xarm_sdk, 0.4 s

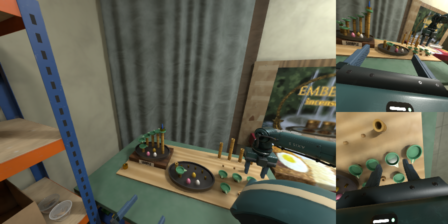R 182 -648 82, 0 0 -100, -88 -48 0, 54. L 344 -157 111, 33 -94 7, -94 -34 0, 110. Base. Head -38 18. Camera 103 -57 529, 75 -58 -31, -61 -79 0
right.set_servo_cartesian([182.0, -647.8, 82.1, -179.9, -0.1, -61.1])
right.set_gripper_position(419)
left.set_servo_cartesian([343.9, -156.5, 111.1, 2.4, -86.0, 107.2])
left.set_gripper_position(850)
base.move(0.0, 0.0, 0.0)
head.move(-37.9, 17.9)

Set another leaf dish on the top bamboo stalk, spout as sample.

right.set_servo_cartesian([181.6, -647.1, 63.6, -180.0, -0.2, -61.1])
left.set_servo_cartesian([344.0, -156.5, 111.2, 2.9, -86.0, 106.7])
